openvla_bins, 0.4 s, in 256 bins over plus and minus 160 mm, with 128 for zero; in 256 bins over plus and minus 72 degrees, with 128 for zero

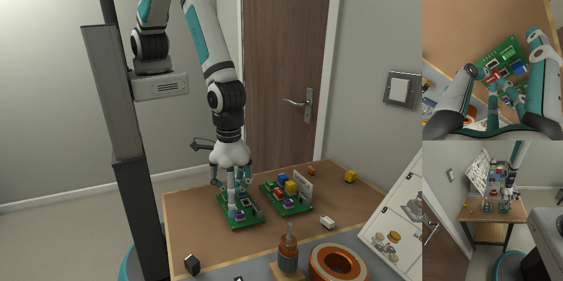R 56 130 638, 8 91 40, 97 -17 18, 11, tips 0 -14 145, 89 -29 145, 6 11 146, -7 11 145, -95 -31 143. Base. Camera 458, -8 -91 -40

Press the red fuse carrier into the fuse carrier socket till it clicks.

128 146 136 128 126 128 16 128 128 128 128 128 128 128 128 128 127 127 129 128 128 128 128 128 128
